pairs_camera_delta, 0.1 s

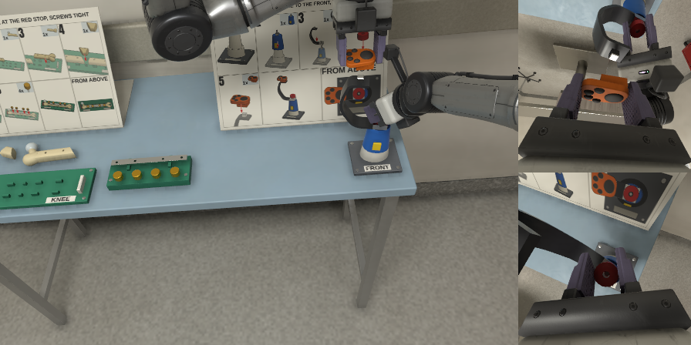R 255 -133 946, -27 4 96, 85 -46 26, 31. L 187 -217 825, 8 84 54, 100 -7 -5, 55. Camera 1637, -8 -60 -79

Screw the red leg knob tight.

R: position x=-1 y=+0 z=+1 rotation rx=+0.4 ry=+2.6 rz=+3.4 grip=-30 | L: position x=+0 y=+0 z=+0 grip=-10
